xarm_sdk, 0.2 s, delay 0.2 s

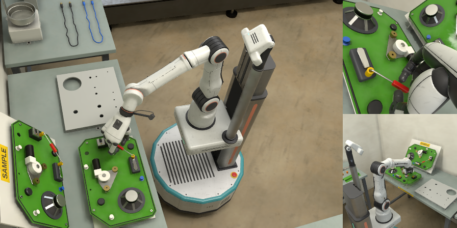R 552 190 61, 0 0 -100, 76 65 0, 10, tips 24 44 154, 25 87 157, 9 63 92, -14 59 83, -31 59 75. Base. Camera 690 1105 1601, -23 -55 -80, -96 26 9
arm.set_servo_cartesian([551.7, 190.5, 60.7, -179.9, -0.2, 130.3])
arm.set_gripper_position(59)
arm.move_thumb(23.9, 44.4, 154.0)
arm.move_index(25.0, 87.1, 156.6)
arm.move_middle(9.3, 63.3, 92.5)
arm.move_ring(-14.0, 58.9, 82.8)
arm.move_little(-31.4, 58.7, 74.8)
base.move(0.0, 0.0, 0.0)

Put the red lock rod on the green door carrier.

arm.set_servo_cartesian([554.8, 183.5, 134.8, -185.4, 3.1, 127.8])
arm.set_gripper_position(57)
arm.move_thumb(23.9, 45.2, 154.0)
arm.move_index(24.8, 88.1, 156.6)
arm.move_middle(9.1, 62.9, 101.1)
arm.move_ring(-13.9, 57.0, 93.3)
arm.move_little(-30.1, 55.2, 82.8)
